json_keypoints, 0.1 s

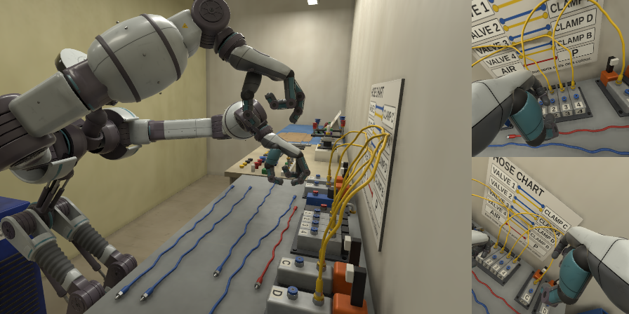R 902 -237 370, 14 1 -99, 98 15 14, 41, tips 21 16 147, 22 100 148, 9 54 93. L 911 -35 152, 9 -27 -96, -98 -21 -3, 9, tips 24 -37 133, 26 -79 135, 8 -54 93. Base. Camera 1027 -892 433, -30 93 -22, 95 32 1
{"right": {"points": [885.3, -238.1, 488.6, 872.4, -241.6, 365.5, 932.5, -232.3, 374.2], "thumb": [21.3, 15.5, 146.5], "index": [21.9, 100.3, 147.7], "middle": [8.8, 54.3, 93.2]}, "left": {"points": [900.6, -3.4, 267.0, 897.1, -38.4, 151.4, 925.2, -32.4, 152.3], "thumb": [24.2, -37.3, 133.2], "index": [26.2, -79.1, 135.1], "middle": [8.3, -54.0, 92.8]}, "base": [0.0, 0.0, 0.000]}

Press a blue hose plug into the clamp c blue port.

{"right": {"points": [865.7, -243.1, 439.6, 848.5, -247.2, 316.9, 908.5, -234.8, 323.6], "thumb": [21.0, 16.0, 146.5], "index": [22.0, 100.8, 147.7], "middle": [8.8, 54.3, 93.3]}, "left": {"points": [879.6, 5.1, 251.0, 873.2, -24.0, 133.9, 901.5, -19.1, 134.7], "thumb": [24.2, -37.9, 133.3], "index": [26.4, -78.8, 135.4], "middle": [8.0, -54.0, 93.1]}, "base": [0.2, -0.1, 0.000]}
